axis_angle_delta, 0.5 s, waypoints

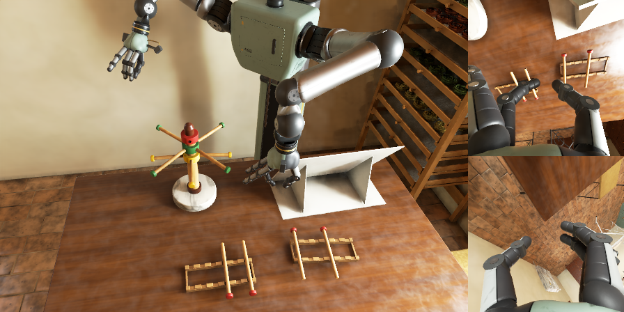R 537 -295 403, 50 0 -87, 82 32 47, 48, tips 0 -34 145, 23 32 146, 0 31 147, -23 102 129. L 546 350 257, -1 -1 -100, -44 90 0, 19, tips 0 19 144, 23 -101 130, 0 -17 146, -23 -102 129. Base. Camera 1220 646 1036, -60 -42 -68, -59 81 2

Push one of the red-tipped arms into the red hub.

right position: 0.0 0.1 0.0; rotation: -0.82 0.56 -0.12 0.1; gripper: 4.8; thumb: 0.0 0.0 0.0; index: 0.0 0.0 0.1; middle: 0.0 0.0 0.0; ring: 0.0 0.0 0.0
left position: 2.3 11.7 -17.0; rotation: 0.04 -0.03 1.00 12.5; gripper: 1.9; thumb: 0.0 0.0 0.0; index: 0.0 -0.2 -0.2; middle: 0.0 0.0 0.0; ring: 0.0 0.0 0.0
base: 0.0 0.0 0.0
